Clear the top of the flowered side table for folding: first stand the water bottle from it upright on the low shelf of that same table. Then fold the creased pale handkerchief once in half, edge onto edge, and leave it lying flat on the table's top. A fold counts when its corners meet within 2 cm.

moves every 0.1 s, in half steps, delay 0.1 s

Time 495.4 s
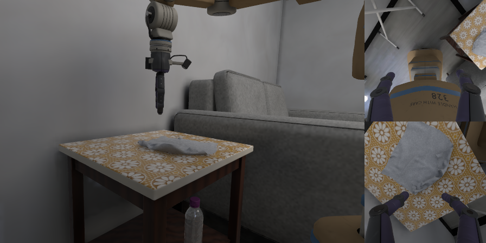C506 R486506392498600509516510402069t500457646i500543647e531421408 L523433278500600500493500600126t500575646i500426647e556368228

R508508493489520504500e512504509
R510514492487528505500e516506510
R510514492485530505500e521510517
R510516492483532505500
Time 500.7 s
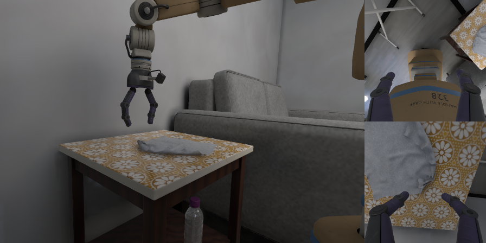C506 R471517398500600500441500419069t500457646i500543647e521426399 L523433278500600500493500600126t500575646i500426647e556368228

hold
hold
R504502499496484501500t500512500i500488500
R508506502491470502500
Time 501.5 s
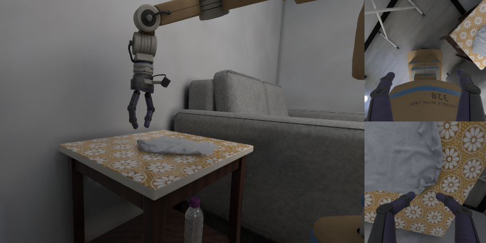C506 R472520398499600491468491406041t500472647i500530647e523427402 L523433278500600500493500600126t500575646i500426647e556368228

R509508504489462502500t500509497i500487497
R507508504491464502500t500504499i500496499e491524494
R506510501491464504500t500507499i500491498e493524494
R510516502489464504500t500496502i500504502
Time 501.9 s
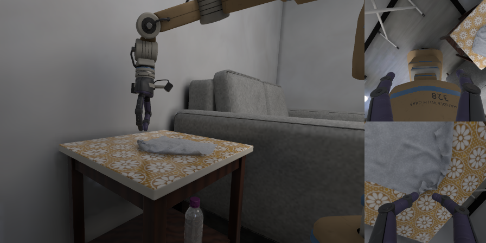C506 R474523399500599483495483402026t500479645i500521645e523431402 L523433278500600500493500600126t500575646i500426647e556368228

R508524502489466502500t500495501
R506530499491470502500
R505532497
R505528497500494502500i500501500
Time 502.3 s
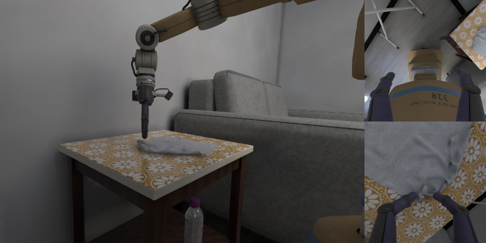C506 R475528399503597478515477404034t500474646i500525647e521434399 L523433278500600500493500600126t500575646i500426647e556368228

R503516496
hold
hold
hold
hold
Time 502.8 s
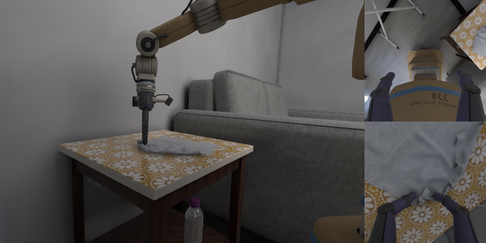C506 R475532399503597478516478404035t500474646i500526647e521436399 L523433278500600500493500600126t500575646i500426647e556368228

R504496499t500504500i500494500
hold
Rt500504500i500494500
R502498498t500504500i500494500
Rt500504500i500494500
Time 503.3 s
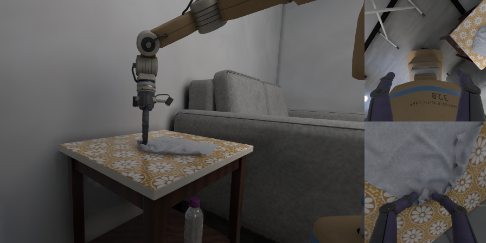C506 R475532399503597478516478404026t500478646i500520647e521436399 L523433278500600500493500600126t500575646i500426647e556368228

R502496498t500504500i500494499
Rt500504500i500494499
Rt500504500i500495500
Rt500504500i500496500
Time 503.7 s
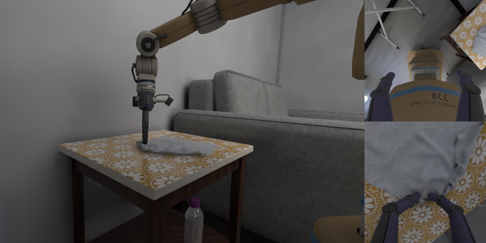C506 R475532399503597478516478404014t500483646i500513646e521437399 L523433278500600500493500600126t500575646i500426647e556368228

Rt500504500i500496500
Rt500504500i500495500
Rt500504500i500495500
Rt500504500i500495500
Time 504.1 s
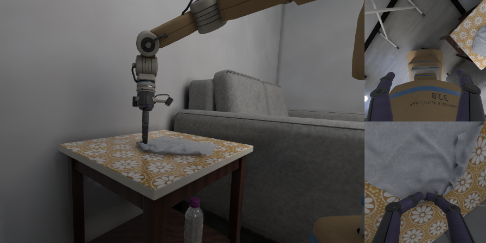C506 R475532399503597478516478404004t500488646i500508646e521437399 L523433278500600500493500600126t500575646i500426647e556368228

Rt500504500i500495500
Rt500505500i500495500
R502498498t500505500i500495500
Rt500506500i500495499
Rt500507499
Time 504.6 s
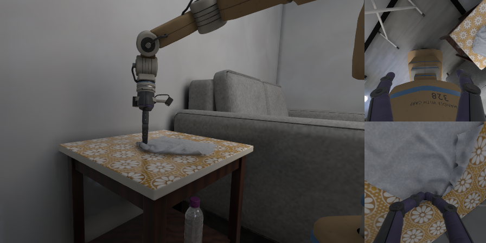C506 R475532399503597478516478404000t500492647i500505649e520437398 L523433278500600500493500600126t500575646i500426647e556368228

R502498498t500505497i500491496
Rt500509496i500486494
Rt500512494i500481491
Ri500481491
hold
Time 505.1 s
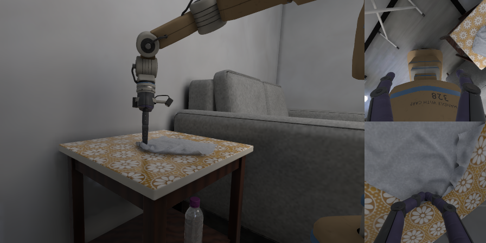C506 R475532399503597478516478404000t500494647i500505649e520437398 L523433278500600500493500600126t500575646i500426647e556368228

Ri500482491
hold
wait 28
R503488496
R501480496t500511495i500484492
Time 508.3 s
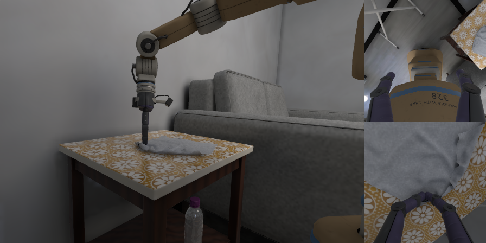C506 R475532399503597478516478404000t500494647i500505648e520437398 L523433278500600500493500600126t500575646i500426647e556368228

R500476498t500510496i500485493
R500478498t500509496i500486493
R500478498i500487494
R501478496t500508496
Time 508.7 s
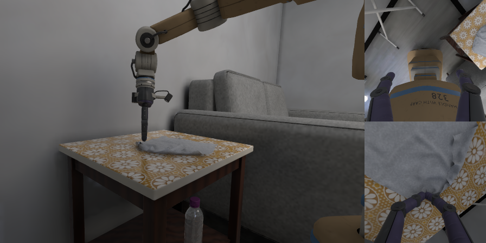C506 R474528399503597478516478404000t500493647i500505649e521434399 L523433278500600500493500600126t500575646i500426647e556368228

R501484496t500502499i500499498
R502492498t500501499i500500498
hold
Rt500503498i500497498
Rt500504498i500494497
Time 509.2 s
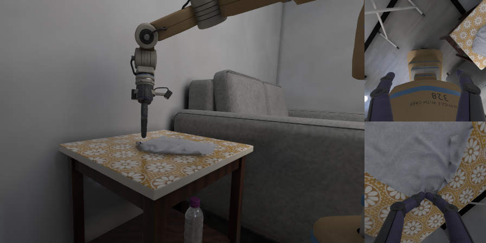C506 R474526399503597478516478404000t500494646i500507647e521433399 L523433278500600500493500600126t500575646i500426647e556368228

Rt500505498i500493497
Rt500504498
R500492500502510498500t500497500i500501499
R495488503504522499500t500480501i500519501
R492486507506530499500t500469501i500531501
R492484509506532499500t500469500i500534500
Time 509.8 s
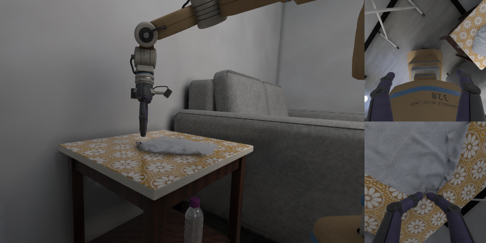C506 R473525400501598480505480402017t500482647i500516648e521433399 L523433278500600500493500600126t500575646i500426647e556368228

R492484507507532497500t500480498i500522498
R491484506506532499500i500511498
R491486506508534500500t500497499
R492486507509534498500i500501500
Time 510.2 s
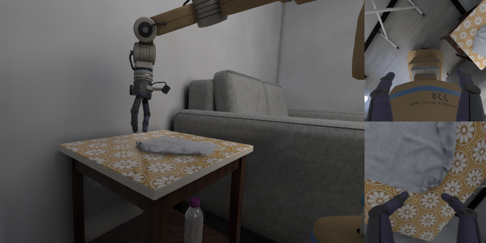C506 R470523402498599484482484403070t500456646i500543647e521432400 L523433278500600500493500600126t500575646i500426647e556368228

R492484507507530497500t500501500
R492486507506528499500
R495490503504520501500
hold
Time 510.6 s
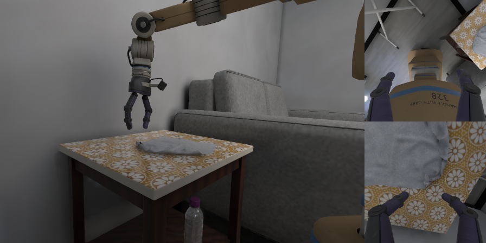C506 R468521404496599490460489409070t500457646i500543647e521432399 L523433278500600500493500600126t500575646i500426647e556368228

hold
R506498493503512496500t500504501i500497500
R505500485505524495500t500512501i500488500
R506502481505534495500t500512500
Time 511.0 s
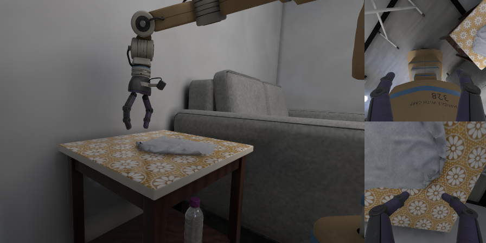C506 R468521403497600492451491413061t500462646i500540647e521432399 L523433278500600500493500600126t500575646i500426647e556368228

R508502481506536493500t500512500i500488500
R506502481506538493500t500512500i500488500
R505502478508538493500t500502499i500497499
R506504479508538493500t500505498i500492498
